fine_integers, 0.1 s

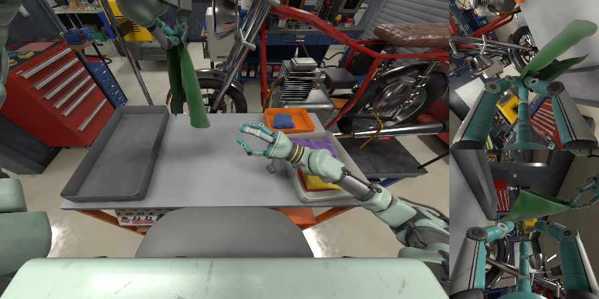R 443 -64 1139, 41 90 13, 41 -31 86, 41, tips 0 -29 147, 25 14 147, -25 14 147. L 524 117 1379, 67 -18 -72, -74 -5 -68, 4, tips 0 9 147, 9 -6 147, -8 -6 147. Base. Head 0 52. Camera 101 0 1490, 61 0 -79, 0 -100 0
44302,-6426,113861,-9212,-17976,-23027,4135,0,-2889,14678,2451,1444,14711,-2478,1443,14691,52372,11681,137879,-18206,18602,-9010,404,0,886,14666,927,-615,14671,-817,-592,14668,0,0,0,0,9067

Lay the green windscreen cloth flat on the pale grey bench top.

44195,-5330,114612,-9626,-18060,-23165,4124,0,-2896,14677,2454,1456,14706,-2485,1453,14686,53618,11625,137889,-20182,16634,-9259,0,0,415,14414,386,-261,14394,-325,-236,14368,-1,17,2,-10,9068
